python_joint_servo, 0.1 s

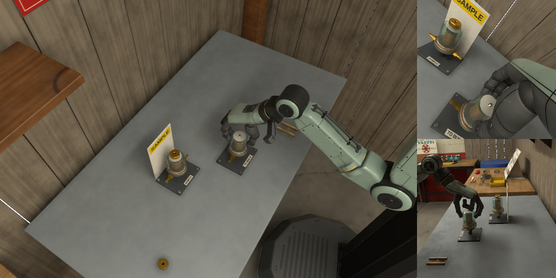R joints 18 -9 127 2 -81 -3, 483 -105 109, 0 0 -100, 97 -26 0, 49, tips 19 21 149, 31 89 150, 8 89 150, -13 51 68. Torso joints 766. Camera 414 503 974, 16 -55 -82, -96 -27 0
arm.servo_j([0.317, -0.156, 2.214, 0.034, -1.410, -0.053])
arm.gripper.move(0.049)
arm.move_thumb(0.019, 0.021, 0.149)
arm.move_index(0.031, 0.089, 0.150)
arm.move_middle(0.008, 0.089, 0.150)
arm.move_ring(-0.013, 0.051, 0.068)
torso.move(0.766)

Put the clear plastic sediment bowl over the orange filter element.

arm.servo_j([0.317, -0.157, 2.208, 0.034, -1.404, -0.054])
arm.gripper.move(0.034)
arm.move_thumb(0.020, 0.033, 0.147)
arm.move_index(0.030, 0.082, 0.149)
arm.move_middle(0.008, 0.082, 0.148)
